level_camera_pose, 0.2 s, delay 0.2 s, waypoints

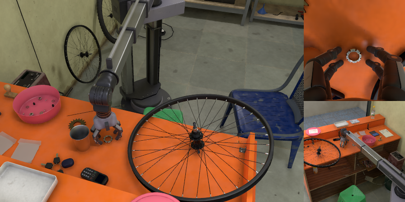R -180 939 729, 0 100 0, 94 0 33, 55, tips 18 -36 146, 18 36 147, -18 36 147, -18 -35 147. Camera 957, 1 70 71, 100 -1 0
R455735432500600500594500533055t500500500i500500500m500500500r500500500

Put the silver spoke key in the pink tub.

R455735432500600500594500534055
